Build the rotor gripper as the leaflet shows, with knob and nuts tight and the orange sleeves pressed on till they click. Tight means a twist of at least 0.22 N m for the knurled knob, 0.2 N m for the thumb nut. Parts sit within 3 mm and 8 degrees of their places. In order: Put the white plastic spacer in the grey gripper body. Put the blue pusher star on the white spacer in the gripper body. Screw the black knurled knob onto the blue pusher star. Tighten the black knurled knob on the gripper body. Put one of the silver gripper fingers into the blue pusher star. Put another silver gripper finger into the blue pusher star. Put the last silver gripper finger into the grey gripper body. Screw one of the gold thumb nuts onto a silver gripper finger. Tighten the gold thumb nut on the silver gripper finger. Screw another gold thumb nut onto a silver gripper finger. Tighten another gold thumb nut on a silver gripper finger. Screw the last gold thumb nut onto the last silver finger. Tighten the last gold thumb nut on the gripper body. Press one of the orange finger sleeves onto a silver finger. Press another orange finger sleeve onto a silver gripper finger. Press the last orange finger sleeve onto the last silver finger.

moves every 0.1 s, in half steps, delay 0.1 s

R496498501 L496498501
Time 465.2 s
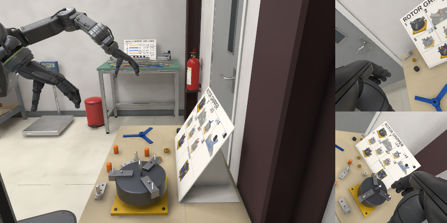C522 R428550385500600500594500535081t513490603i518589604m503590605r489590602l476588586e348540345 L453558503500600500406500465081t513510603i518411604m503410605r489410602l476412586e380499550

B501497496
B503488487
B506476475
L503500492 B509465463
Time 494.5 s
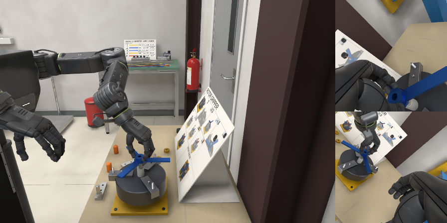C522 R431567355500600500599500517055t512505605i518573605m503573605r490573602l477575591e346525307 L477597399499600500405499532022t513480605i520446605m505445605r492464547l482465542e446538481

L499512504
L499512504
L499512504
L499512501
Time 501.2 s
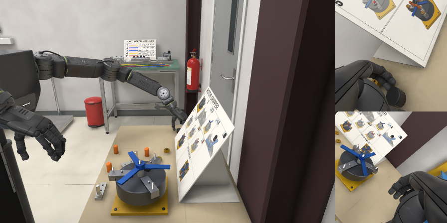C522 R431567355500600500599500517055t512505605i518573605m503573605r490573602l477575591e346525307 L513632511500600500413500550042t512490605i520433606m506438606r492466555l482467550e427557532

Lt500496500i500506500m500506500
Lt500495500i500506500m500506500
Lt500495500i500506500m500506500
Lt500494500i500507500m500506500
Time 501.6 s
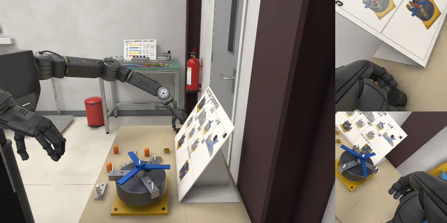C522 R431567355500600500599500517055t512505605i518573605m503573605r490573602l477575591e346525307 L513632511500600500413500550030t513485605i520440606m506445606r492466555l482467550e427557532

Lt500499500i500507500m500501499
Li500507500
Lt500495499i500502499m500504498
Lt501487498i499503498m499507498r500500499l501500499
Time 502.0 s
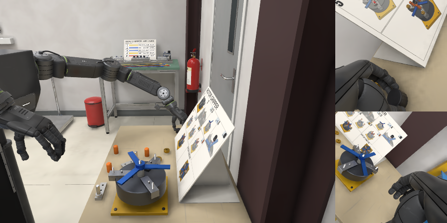C522 R431567355500600500599500517055t512505605i518573605m503573605r490573602l477575591e346525307 L513631511500600500413500550026t512485605i520447606m506446606r492466555l482467550e427557532

Lt501481496i499506497m499509497r500500497l501500498
L497494500
L497474500t501483496i499507498l501500498
L497446500m500509497r500500498l501500498
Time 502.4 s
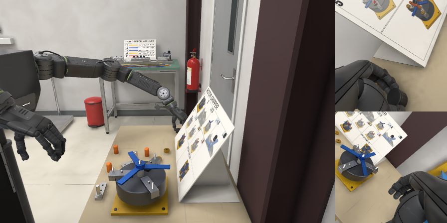C522 R431567355500600500599500517055t512505605i518573605m503573605r490573602l477575591e346525307 L513631511500600500413500550024t513483605i521447605m505447606r492466553l482467548e427557532

L499414499t501483496i498508498r500500498
L496390496t501482496m500510496r500500498l500500498
L492378483t502480495i498510497m499511495r499500498l500500498e484442524
L485378464t502479495r499500498l500500498
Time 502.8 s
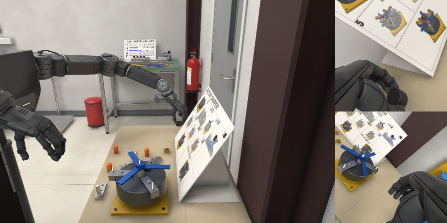C522 R431567355500600500599500517055t512505605i518573605m503573605r490573602l477575591e346525307 L514621511500600500413500550023t513483605i520447605m505447606r492466551l483467546e425551536

L476398432r500500498
L468424403r500499498l500499499
L461454385
L459472376e513478485
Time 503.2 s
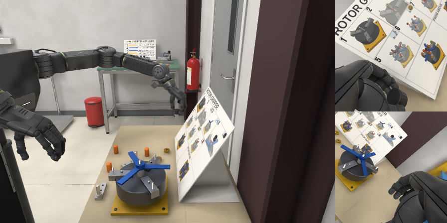C522 R431567356500600500599500517055t512505605i518573605m503573605r490573602l477575591e346525307 L510600501500600500413500550023t513483605i520447605m504448606r492466548l482467544e422542539

L457486372e522480476
L456492370r500499499l500499499e528480468
L456492370
L456494370
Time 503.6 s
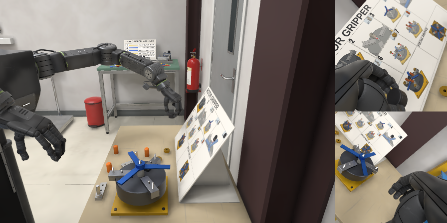C522 R431567355500600500599500517055t512505605i518573605m503573605r490573602l477575591e346525307 L503597478501600500413500550023t513483605i520447605m504448606r492465548l482466544e425539535

L456494370
L456496370
L456494370
L457494372t501479495r500499500e545488420
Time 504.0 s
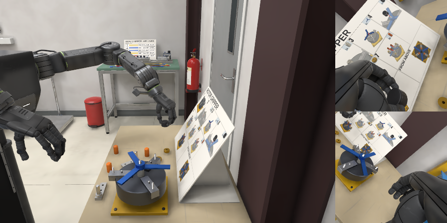C522 R431567355500600500599500517055t512505605i518573605m503573605r490573602l477575591e346526307 L496596455500600500413500550023t513483605i520447605m504448606r492465547l482465543e432537526

L456494370
L456494373
L454496372
L456494373e530498399
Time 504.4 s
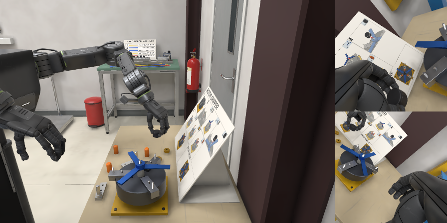C522 R431567355500600500599500517055t512505605i518573605m503573605r490573602l477575591e346525307 L490595434500600500413500550023t513483605i520447605m504448606r492464547l482465543e440535512

L459494373e525496393
L460494380e518496394
L464496399
L470496423
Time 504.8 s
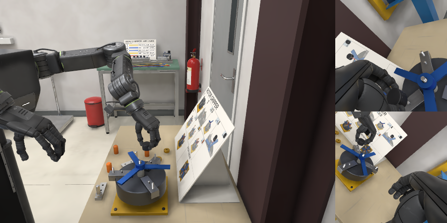C522 R431567355500600500599500517055t512505605i518573605m503573605r490573602l477575591e346525307 L482595409500600501413500550023t513483605i520447605m504448606r492464547l482465543e445535493

L482496456
hold
Lt500479494m500510496
hold
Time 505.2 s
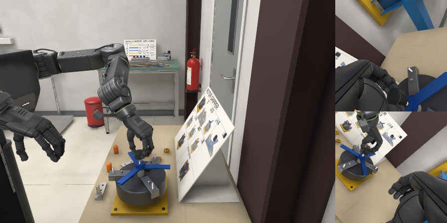C522 R431567355500600500599500517055t512505605i518573605m503573605r490573602l477575591e346525307 L478594398500600500413500550023t513483605i520447605m504448606r492464547l482465543e445535484

hold
hold
hold
L499500504
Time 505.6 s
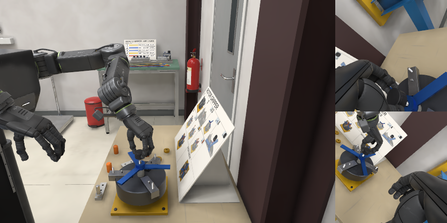C522 R431567355500600500599500517055t512505605i518573605m503573605r490573602l477575591e346525307 L478594398500600500413500550023t511482605i520447605m505447606r492464547l482465543e445535484

L498500507
hold
hold
hold
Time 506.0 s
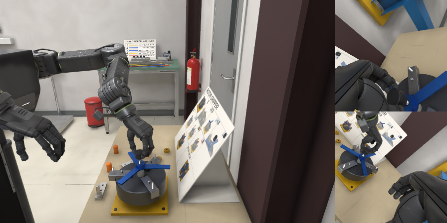C522 R431567355500600500599500517055t512505605i518573605m503573605r490573602l477575591e346525307 L478594399500600500413500550023t511482605i520447605m505447606r492464547l482465543e445535484

hold
L499500501
L499502501
L497506503
L497510503t503479495i498511497
L497512503
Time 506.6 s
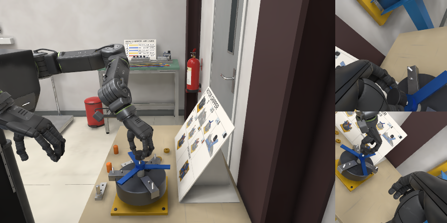C522 R431567355500600500599500517055t512505605i518573605m503573605r490573602l477575591e346525307 L478595399500600500413500550023t511482605i520447606m505447606r492464547l482465543e445535484

L499512501
L499512501
L499510501
hold
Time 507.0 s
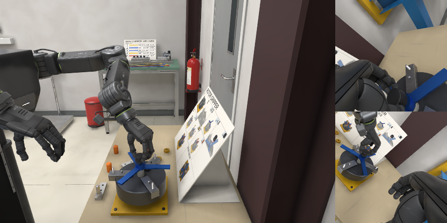C522 R431567355500600500599500517055t512505605i518573605m503573605r490573602l477575591e346525307 L478598398500600500413500550023t512483605i520447606m505447606r492464547l482465543e446537484

hold
L499498504
hold
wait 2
L497498503500504500500
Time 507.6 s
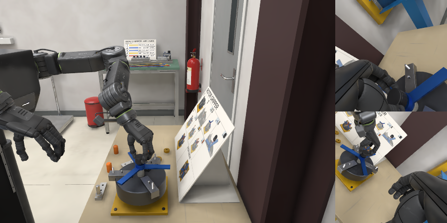C522 R431567355500600500599500517055t512505605i518573605m503573605r490573602l477575591e346525307 L478598398500600500413500550023t512483605i520447606m505448606r492464547l482465543e446537484

L497500503500514500500
L497500503500528500500
L497502503500536500500
L497502503500540500500
